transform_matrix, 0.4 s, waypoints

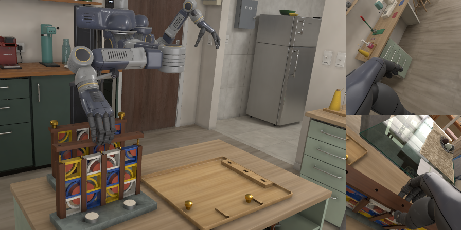R 137 -634 242, -1 1 -100, 71 -71 -2, 25, tips 15 31 125, 23 71 125, 4 72 125, -12 78 122, -28 79 109. L 430 382 444, 0 0 -100, -100 0 0, 96, tips 15 12 123, 21 -106 124, 4 -106 125, -13 -107 122, -28 -104 102. Base. Camera 402 -1561 604, -6 96 -28, 99 9 7
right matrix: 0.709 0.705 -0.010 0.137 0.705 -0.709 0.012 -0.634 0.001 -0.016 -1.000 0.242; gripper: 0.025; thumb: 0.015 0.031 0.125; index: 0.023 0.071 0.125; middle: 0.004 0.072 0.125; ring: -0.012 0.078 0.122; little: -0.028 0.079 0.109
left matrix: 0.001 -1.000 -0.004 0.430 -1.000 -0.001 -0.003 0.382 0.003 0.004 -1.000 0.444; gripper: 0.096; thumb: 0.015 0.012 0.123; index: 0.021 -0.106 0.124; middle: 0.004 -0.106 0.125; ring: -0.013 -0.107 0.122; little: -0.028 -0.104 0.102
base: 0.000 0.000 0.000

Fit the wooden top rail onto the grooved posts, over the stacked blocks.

right matrix: 0.715 0.699 0.002 0.138 0.699 -0.714 0.031 -0.634 0.023 -0.021 -1.000 0.237; gripper: 0.010; thumb: 0.016 0.046 0.121; index: 0.022 0.062 0.123; middle: 0.004 0.066 0.123; little: -0.027 0.079 0.109
left matrix: 0.000 -1.000 -0.001 0.430 -1.000 0.000 0.000 0.382 0.000 0.001 -1.000 0.444
base: 0.000 0.000 0.001
